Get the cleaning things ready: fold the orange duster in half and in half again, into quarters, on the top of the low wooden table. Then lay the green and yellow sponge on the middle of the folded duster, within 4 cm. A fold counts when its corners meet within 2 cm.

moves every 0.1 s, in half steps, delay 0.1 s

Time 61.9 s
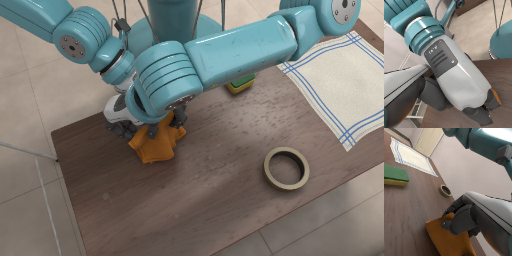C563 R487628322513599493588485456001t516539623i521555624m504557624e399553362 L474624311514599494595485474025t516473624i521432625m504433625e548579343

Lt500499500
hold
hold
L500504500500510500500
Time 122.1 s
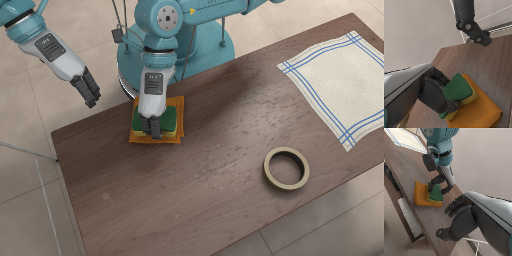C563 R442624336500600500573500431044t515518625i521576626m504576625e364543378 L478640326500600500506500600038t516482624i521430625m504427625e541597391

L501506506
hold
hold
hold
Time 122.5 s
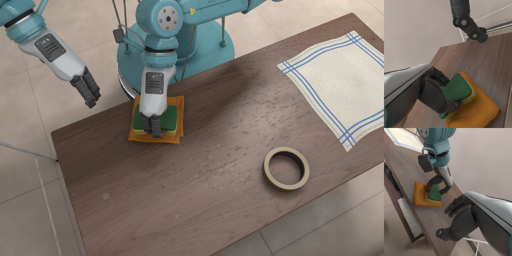C563 R442624336500600500573500431044t515518625i521576626m504576625e364543378 L478641328500600500506500600038t516482624i521430625m504427625e542597392

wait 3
L500500503
L499500504
L501502506
L501502506
L501502506
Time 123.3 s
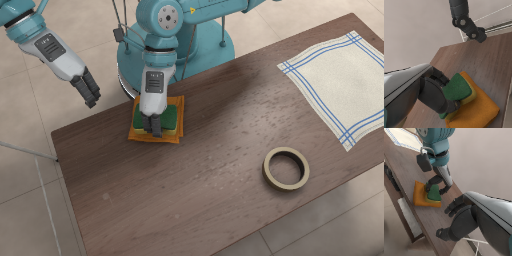C563 R442624336500600500573500431044t515518625i521576626m504576625e364543378 L478642328500600500506500600038t516482624i521430625m504427625e542597392

L498500506
L499500504
hold
hold
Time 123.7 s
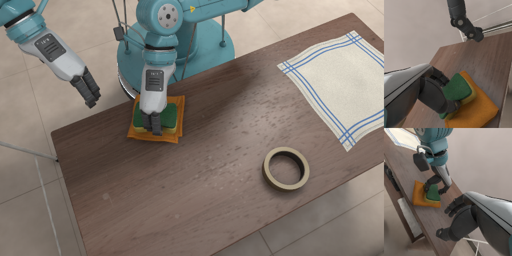C563 R442624336500600500573500431044t515518625i521576626m504576625e364543378 L478642329500600500506500600038t516482624i521430625m504427625e542597393

hold
L500500500500498500500e504500495
L500500500500494503500e505500491
L502502501500492503500e506500489
L500502503499492502500
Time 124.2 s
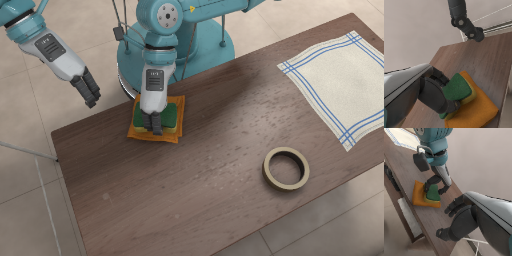C563 R442624336500600500573500431044t515518625i521576626m504576625e364543378 L478642329499600500504500600038t516482624i521430625m504427625e543597392

L500500503499494502500e500500497
L500500503502494501500e498500499
hold
L500500500500498500500
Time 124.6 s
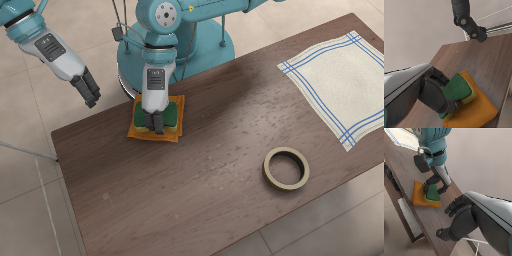C563 R442624336500600500573500431044t515518625i521576626m504576625e364543378 L478642330498600500499500600038t516482624i521430625m504427625e543597391

hold
hold
Lt500494499i500502500m500502500
Lt500504501i500491502m500492501
Lt500515501i500479501m500482501
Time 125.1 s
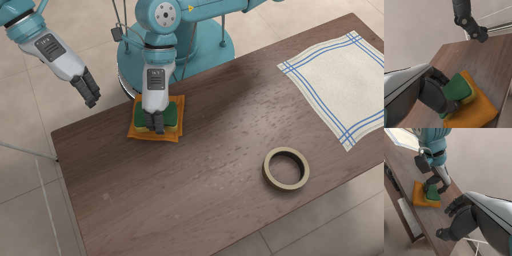C563 R442624336500600500573500431044t515518625i521576626m504576625e364543378 L478642330498600500499500600038t516482624i521430625m504427625e543597392

Lt500518500i500478500m500482500
Lt500515498i500483498m500484498
Lt500508499i500493499m500492499
Lt500502499m500497499
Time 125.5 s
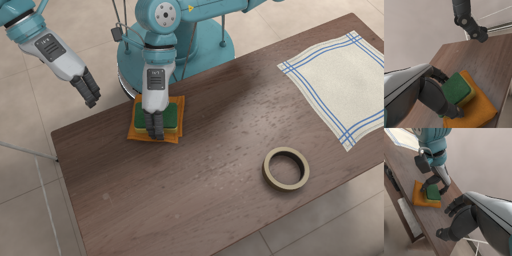C563 R442624336500600500573500431044t515518625i521576626m504576625e364543378 L478642330498600500499500600078t515500625i521406626m504407626e543597392

Li500501500
Lt500499500m500501500
L500502500
hold
hold
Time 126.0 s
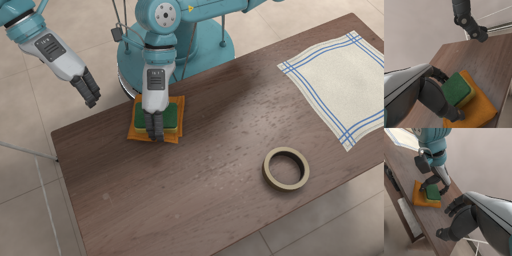C563 R442624336500600500573500431044t515518625i521576626m504576625e364543378 L478642330498600500499500600082t515502624i521405626m504405625e543597392

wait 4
L500488500
L500466500
L507446498500502500500
L518432496500508500500
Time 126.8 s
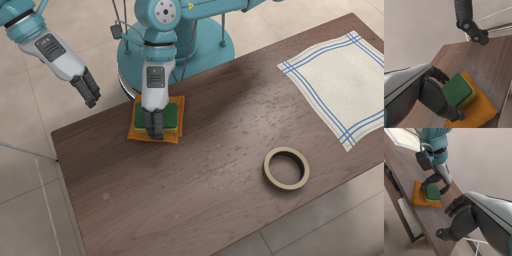C563 R442624336500600500573500431044t515518625i521576626m504576625e364543378 L478639330498600500499500600082t515502624i521405626m504405625e543597392

L539438492500518500500
L561458486501530498500e585476472
L576476483500536497500e613462468
L581482484500538497500
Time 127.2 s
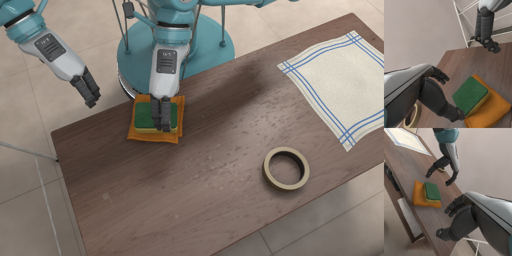C563 R442624336500600500573500431044t515518625i521576626m504576625e364543378 L486627328498600500511500599082t515502624i521405626m504405625e552595388

L577484486500536500500
L569486485500532500500
L551490489500524500500
hold
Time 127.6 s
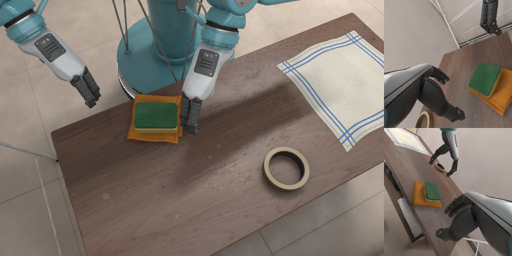C563 R442624336500600500573500431044t515518625i521576626m504576625e364543378 L502624325499600500537500593082t515502624i521405626m504405625e576582383

hold
L500500500
hold
Li500499500
Lt516491502i501491498m500496500
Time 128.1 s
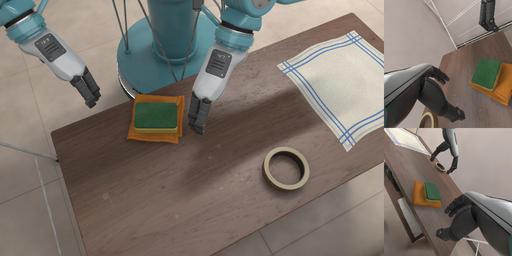C563 R442624336500600500573500431044t515518625i521576626m504576625e364543378 L505623325499600500541500591082t515502624i521405626m504405625e580578382

Lt546465495i502476491m500484499
Lt556438478i504465483m500463492
Lt537421459i505464476m500454483
Lt498426455i504476480
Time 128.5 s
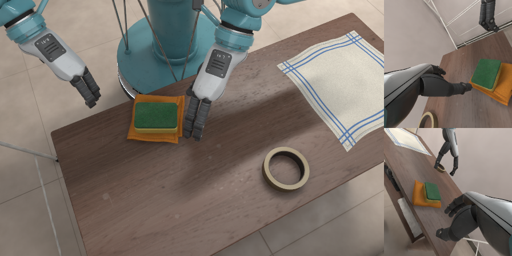C563 R442624336500600500573500431044t515518625i521576626m504576625e364543378 L505623325499600500541500591067t570458613i524375614m504377622e580578382

Lt480453470i502488488m500481487
Lt485482490i500496496
Lt493497501i500503504m500506504
Lt495507510i501512512m500554521
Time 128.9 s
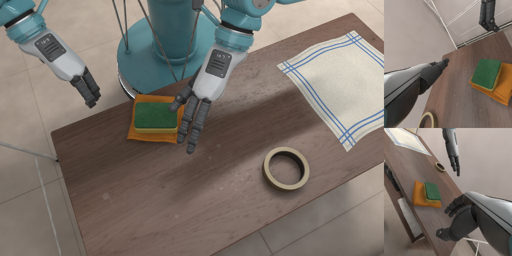C563 R442624336500600500573500431044t515518625i521576626m504576625e364543378 L505623324499600500541500591031t561400577i527357598m504350606e580578382

Lt487513515i502524519m501599497
Lt479519514i503521515m501594455
Lt478514507i501519511m500552440
Lt486508503m500512460
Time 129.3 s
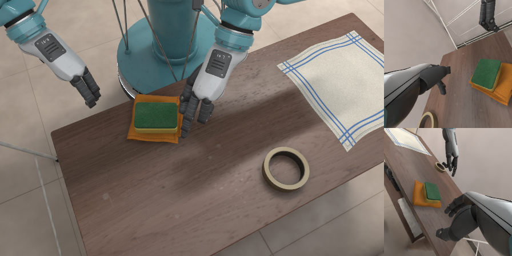C563 R442624336500600500573500431044t515518625i521576626m504576625e364543378 L505623325499600500541500591000t542415593i529381617m505457590e580578382

Lt494503499i499507503
Lt499503501i500503501m500500495
R503500500 L502502501500504500500t500503501
R514504498500498500500 L505508506500516500500
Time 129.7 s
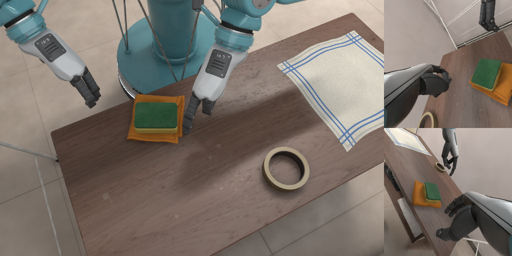C563 R442624336500600500573500431044t515518625i521576626m504576625e364543378 L505623325499600500542500591000t533420594i529390621m505460564e580578382

R528506496500496500500 L507514513500528500500
R536508495500496500500 L509518517500536500500
R542508495499494502500 L509518517500538500500
R549510492499494502500 L509518517500538500500
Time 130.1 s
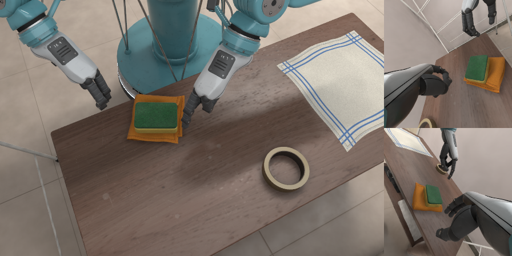C563 R448625335500600500575500433044t515518625i521576626m504576625e368545375 L507626327500600500560500580000t533422595i529390621m505460564e586572380

R555510492500494500500 L509518517500538500500
R556512493500492500500 L509518517500538500500
R557512491500492500500 L509516515500538500500
R557512491500494500500 L509518515500536500500
